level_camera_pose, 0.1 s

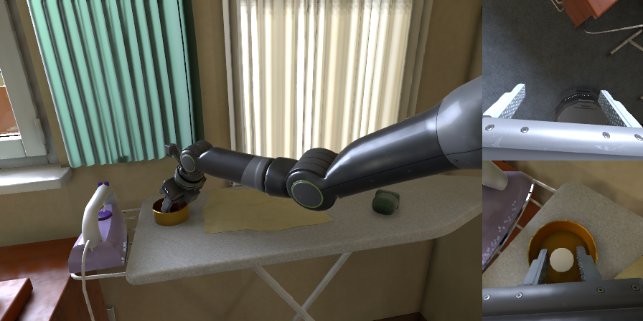R -208 424 776, -47 80 38, 63 0 78, 41. L -369 446 254, 0 100 0, 57 0 82, 110. Camera 1342, -2 36 93, 100 5 0
R448606444453580538563500578041 L408612314500600500557500582110

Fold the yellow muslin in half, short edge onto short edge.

R448605444
